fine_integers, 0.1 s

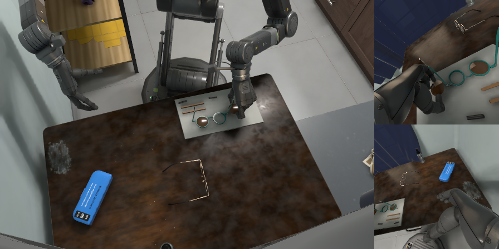R 477 -216 185, -29 68 -68, 93 4 -36, 96, tips 15 -12 123, 21 106 124, 4 106 125, -13 107 122, -28 104 102. L 383 241 29, 2 -9 -100, -87 -50 2, 22, tips 16 -21 107, 17 -72 108, 6 -44 64, -10 -43 57, -22 -41 52. Base. Camera 966 149 1019, -44 -6 -89, -16 99 1
47710,-21638,18460,-17401,-15611,-3327,9600,1498,-1197,12309,2109,10565,12424,397,10618,12530,-1253,10668,12163,-2814,10436,10223,38343,24081,2864,26602,-15429,988,2235,1613,-2050,10707,1707,-7167,10799,628,-4403,6449,-999,-4259,5726,-2161,-4087,5202,0,0,0

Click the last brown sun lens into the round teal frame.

47716,-21664,18453,-17399,-15604,-3321,9600,1493,-1193,12310,2113,10562,12425,393,10616,12531,-1256,10666,12164,-2816,10434,10224,38087,24428,6739,26611,-15425,984,747,1637,-2430,10609,1760,-6793,10670,626,-4404,6439,-1008,-4282,5713,-2127,-4088,5197,1,1,0
